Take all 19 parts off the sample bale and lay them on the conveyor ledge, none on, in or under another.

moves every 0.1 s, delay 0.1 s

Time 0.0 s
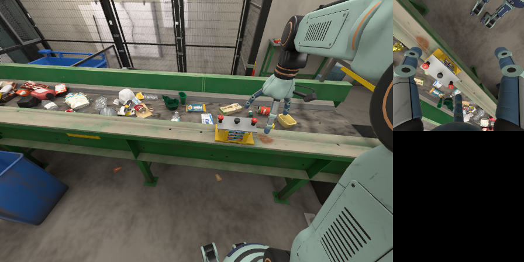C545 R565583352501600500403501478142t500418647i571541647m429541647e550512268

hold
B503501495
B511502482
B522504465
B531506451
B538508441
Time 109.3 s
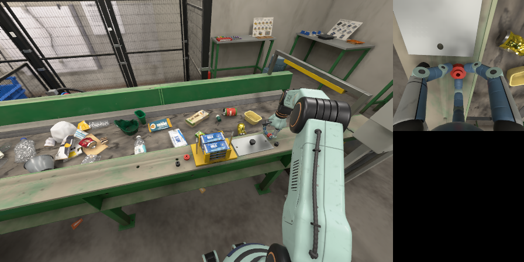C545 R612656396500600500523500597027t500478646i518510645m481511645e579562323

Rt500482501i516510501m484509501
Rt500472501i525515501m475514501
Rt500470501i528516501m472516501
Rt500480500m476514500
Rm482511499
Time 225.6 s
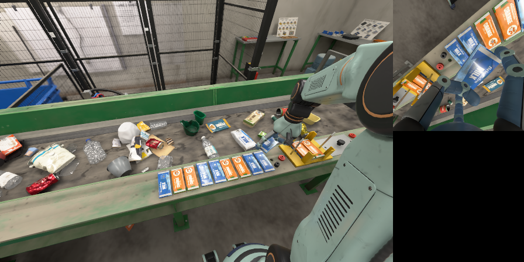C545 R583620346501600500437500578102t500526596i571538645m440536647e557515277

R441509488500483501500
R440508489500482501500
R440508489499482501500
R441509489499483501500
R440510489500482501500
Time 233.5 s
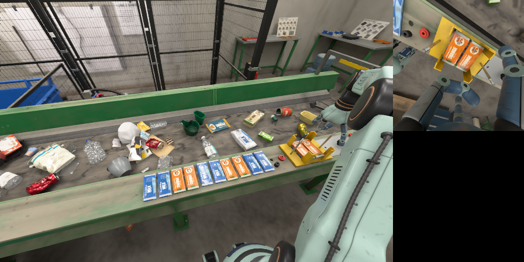C545 R645620365500600500597500522117t500525595i575543644m425544645e590540301

hold
R500508500t500501502
R500523500
R500537501t500501502
R500546501t500500501
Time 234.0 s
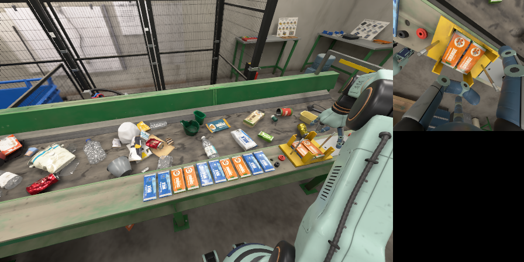C545 R645625365500600500597500523118t500527597i575543644m425544645e590541302

R500547500t500499498
R500543499t500499499
R500534499t500499498
R500521500
R500511500
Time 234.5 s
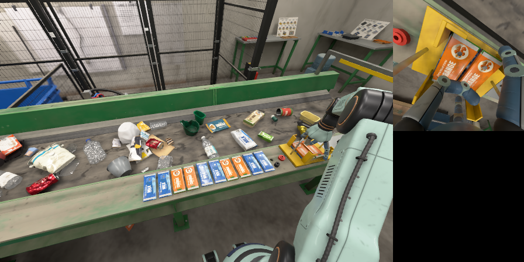C545 R645649365500600500597500523117t500526596i575543644m425544645e593548306

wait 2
Rt500500501
Rt500501501
Rt500501501i497498501m500500499
Rt500501502
Ri497499501m501499500
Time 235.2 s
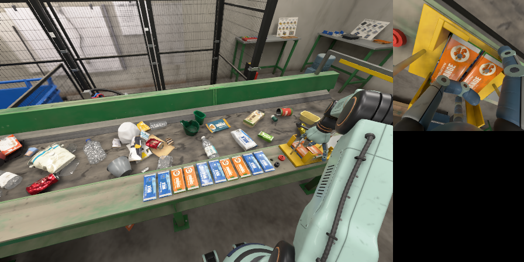C545 R645651365500600500597500523117t500526597i575543645m425544645e594549307

Ri497499501m503498501
Rt500499498m504498501
Rt500499499i497498501m504498501
Rt500499498m504498501
Ri498499500m504498501
Ri498499500m504498501
Ri498499500m503498501
Ri497498500m503498500
Ri497498500m503498500
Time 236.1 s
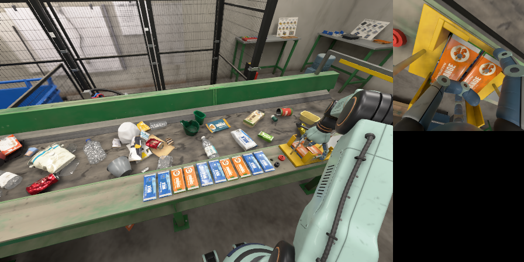C545 R645651365500600500597500523105t500526596i568539646m433539646e594549307

Rt500501501i496498500m503498500
R499497500i494498501m505498501
R497490500t500501502i491497502m507498501
R493483499t500501502i489497502
R488478497t500500501i488497503
